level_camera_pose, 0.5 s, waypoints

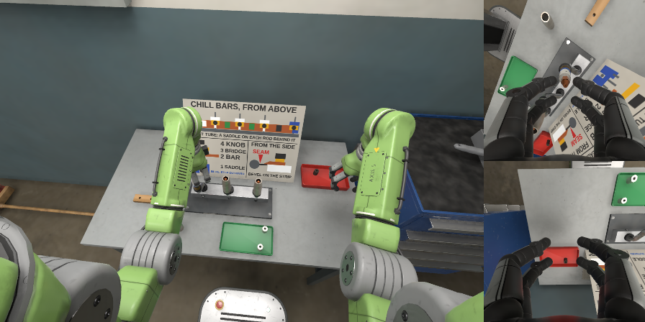R 324 612 342, 0 100 0, -100 0 8, 40, tips 18 -28 147, 18 28 147, -18 28 146, -18 -28 146. L -148 654 395, 0 100 0, -45 0 89, 24, tips 18 20 146, 18 -20 146, -18 -20 147, -18 19 147. Base. Head 5 55. Camera 1636, 0 82 57, 100 0 0
R581653335500600500400500508040t500500500i500500500m500500500r500500500 L463663349500600500455500589024t500500500i500500500m500500500r500500500 B500500500 E500500

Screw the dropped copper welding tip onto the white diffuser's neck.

L461663351500600500412500548023r500499499
